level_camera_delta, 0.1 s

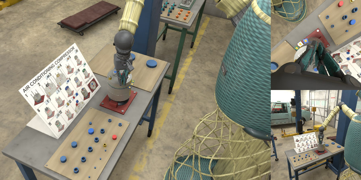R -12 800 902, -1 100 -1, -97 -1 -23, 8. Camera 991, 5 69 72, 100 -7 0

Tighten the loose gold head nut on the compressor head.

R499499499499551500492
